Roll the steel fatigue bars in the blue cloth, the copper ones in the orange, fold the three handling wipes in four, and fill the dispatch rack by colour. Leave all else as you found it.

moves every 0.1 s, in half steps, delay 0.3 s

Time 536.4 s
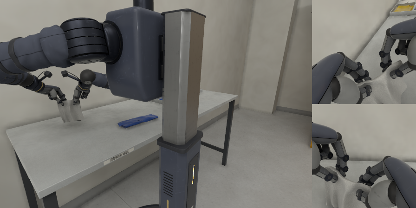C516 R385566486459591500468486594001t517540623i523556625m506556625r490543556l478542551e476550506 L369566483538591515505514401000t516460623i524444625m506445625r490457556l478458551e371508378

R525478527501482502500 L530478513503482500500
R526480528501480502500 L531480515503480500500e496440511
R527482527501480502500 L531482515500480500500
R526484525500480500500 L530484513500480500500e503418530
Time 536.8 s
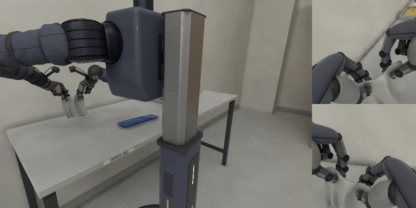C516 R389560490458591496456484589001t517540623i523556625m506556625r490543556l478542551e482548514 L374561485536591521518516403000t516460623i524444625m506445625r490457556l478458551e370502376

R521492522500482500500 L526490511500482500500e507430532
R517494520500486500500 L524494509502486499500e504466519
R516496518500486500500 L523498508502488499500e498516501
R517496520500484500500 L524498509500484500500e494558482
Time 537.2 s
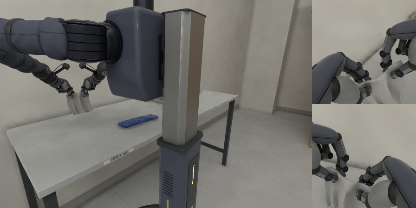C516 R395557496459591490444483581001t517540623i523556625m506556624r490543556l478542551e491545522 L380557489531591527532517407000t516460623i524444625m506445625r490457556l478458551e370487379

R522496523500482500500 L525498514500480500500
R525498527500480500500e549474533 L529496516500478500500
R526498528500478500500 L534496519500478500500
R525500531500478500500 L537498520500478500500
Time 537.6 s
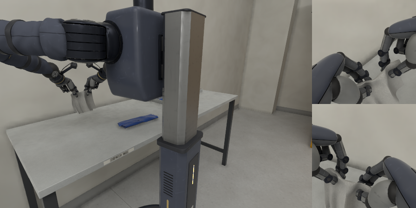C516 R399556500460591486435483574001t517540623i523556625m506556624r490543556l478542551e499543528 L386557491529591531542517411000t516460623i524444625m506445625r490457556l478458551e370488380

R525500531500478500500 L536498518500478500500
R525498531500478500500 L536500518500478500500
R526498528500478500500 L536500518501478502500
R523498528500480500500 L536498518501480502500
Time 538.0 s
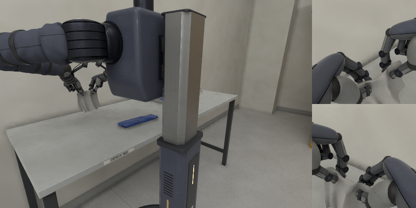C516 R404556506463591480424483563001t517540623i523556625m506556624r490543556l478542551e511537535 L393556495523591535556517419000t516460623i524444625m506445625r490457556l478458551e370499382

R523500528498480501500 L533498518500480500500
R521498525498482501500 L531498515500482500500
R519498523500484500500 L528500514500484500500
R517500520500486500500 L524500512500486500500e512506536
